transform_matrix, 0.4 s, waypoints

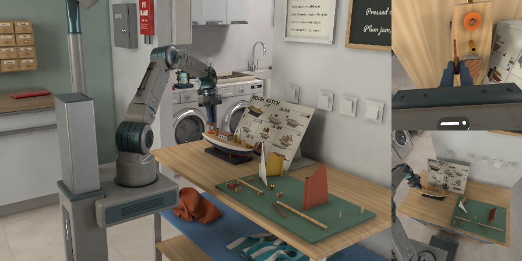R 593 265 170, -1 -21 -98, 100 2 -1, 11. Camera -511 -1269 671, 53 80 -28, 84 -55 0
matrix: -0.024 1.000 -0.005 0.593 0.977 0.022 -0.214 0.265 -0.214 -0.010 -0.977 0.170; gripper: 0.011

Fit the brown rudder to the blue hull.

matrix: -0.025 1.000 -0.006 0.617 0.976 0.023 -0.216 0.363 -0.216 -0.011 -0.976 0.133; gripper: 0.000
